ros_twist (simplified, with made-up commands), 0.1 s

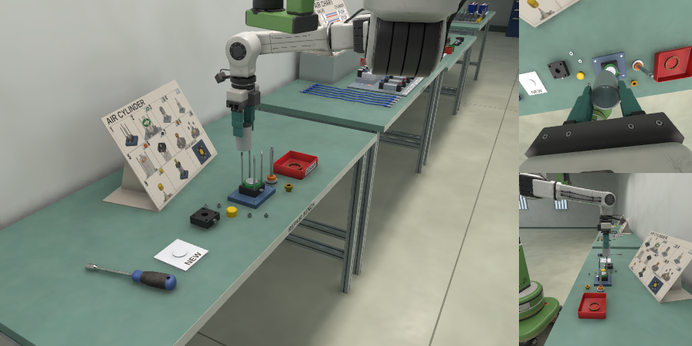R 848 -110 220, 1 0 -100, 27 -96 0, 45. Base. Camera -52 676 684, 65 -61 -45, -68 -73 1

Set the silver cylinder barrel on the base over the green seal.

twist: {linear: {x: -0.032, y: -0.037, z: -0.013}, angular: {x: 0.00, y: 0.00, z: 0.00}}
gripper: {position: 0.035}
cmd_vel: {linear: {x: 0.000, y: 0.000}, angular: {z: 0.00}}
